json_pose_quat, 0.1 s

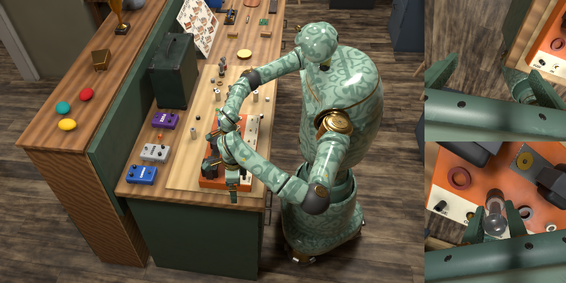R 460 148 927, 0 -1 -100, 59 -81 0, 31. L 439 400 1043, 0 0 -100, 0 -100 0, 110. Base. Camera 389 1149 2079, 10 -68 -73, -100 -5 -8
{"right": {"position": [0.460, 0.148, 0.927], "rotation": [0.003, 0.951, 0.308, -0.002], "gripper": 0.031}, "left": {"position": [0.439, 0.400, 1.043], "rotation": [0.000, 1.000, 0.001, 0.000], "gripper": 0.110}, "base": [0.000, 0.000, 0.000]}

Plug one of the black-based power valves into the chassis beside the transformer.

{"right": {"position": [0.461, 0.148, 0.920], "gripper": 0.019}, "left": {"position": [0.440, 0.400, 1.043]}}
